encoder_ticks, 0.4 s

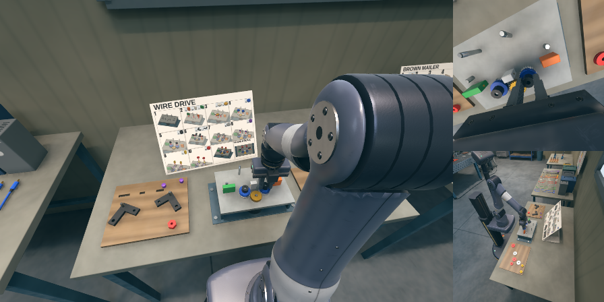R joints 11 15 112 0 53 -4, 372 -58 114, 0 0 -100, -11 -99 0, 22. Torso joints 500. Base. Head -10 46. Camera 20 139 677, 69 -12 -72, -17 -99 0
2168,2224,3317,2049,2654,1998,22,500,0,0,2048,1937,2571

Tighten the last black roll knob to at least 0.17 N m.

2169,2224,3314,2052,2655,2541,0,500,0,0,2048,1937,2571
